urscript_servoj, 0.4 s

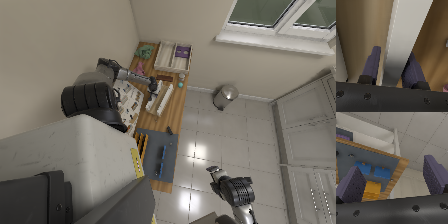R joints 49 39 -77 126 57 -96 81, 357 -130 1190, 0 0 -100, 0 -100 0, 94. L joints -12 59 -30 74 63 -44 48, 241 573 921, 0 0 -100, -73 68 0, 36. Torso joints 764. Base. Head 70 69. Camera 179 52 1807, 12 34 -93, 94 -34 0
servoj([0.8552, 0.6828, -1.3365, 2.1908, 0.9888, -1.6816, 1.4082]) # right
rq_move(0) # right
servoj([-0.2122, 1.0366, -0.5256, 1.2963, 1.0970, -0.7678, 0.8404]) # left
rq_move(158) # left
set_torso([0.764])
set_base([0.000, 0.000, 0.0000])
set_head([1.2230, 1.2013])

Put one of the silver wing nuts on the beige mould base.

servoj([-0.2412, 1.0767, -0.5117, 1.3547, 1.1001, -0.7769, 0.8773]) # left
set_base([0.000, 0.000, 0.0002])
